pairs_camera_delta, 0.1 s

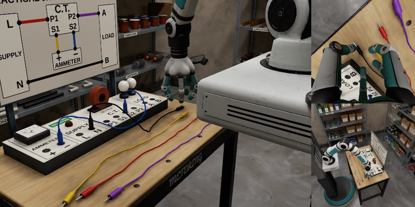R 91 -29 1188, 6 92 40, -58 35 -73, 58, tips 0 -41 147, 34 -11 147, 21 28 147, -21 29 147, -66 -22 146. Base. Camera 1267, -1 -93 -36

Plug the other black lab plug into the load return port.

position x=-4 y=+1 z=+6 rotation rx=+0.9 ry=-0.3 rz=+0.6 grip=-8 thumb thumb_x=+0 thumb_y=+2 thumb_z=+0 index index_x=-4 index_y=+2 index_z=-1 middle middle_x=-3 middle_y=-4 middle_z=-1 ring ring_x=+3 ring_y=-4 ring_z=-1 little little_x=+5 little_y=+2 little_z=+1
